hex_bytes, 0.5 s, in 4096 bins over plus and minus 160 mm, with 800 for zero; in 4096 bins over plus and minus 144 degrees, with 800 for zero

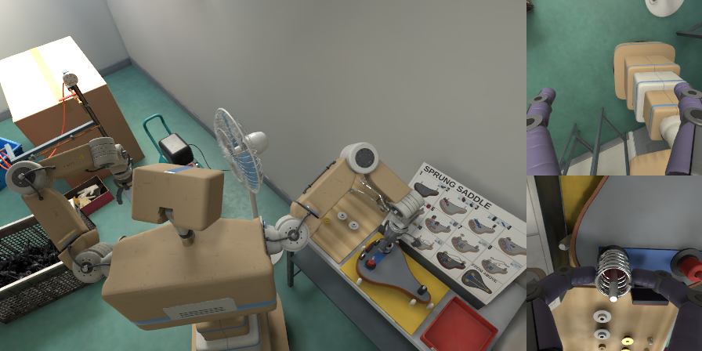R 393 1111 544, 0 100 0, -76 -1 -65, 32, tips 0 -25 130, 0 23 131. L -527 939 682, 0 100 0, 99 0 13, 126, tips 0 75 146, 0 -74 147. Base. Camera 1203, -5 77 63, 100 7 0

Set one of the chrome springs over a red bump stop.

800800800800800800B528007B880F800852810800800800800800800000800800800800800800800800800
